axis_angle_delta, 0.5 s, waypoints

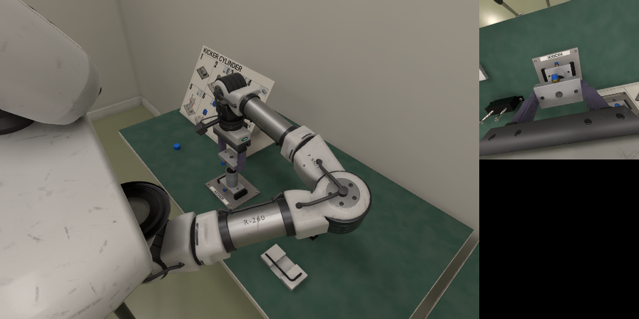R 555 194 132, 0 0 -100, -8 100 0, 75. Base. Camera 231 -327 669, 42 62 -66, 83 -55 1

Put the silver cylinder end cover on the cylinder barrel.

position: -0.1 0.1 -1.0; gripper: 6.5
base: 0.0 0.0 0.0
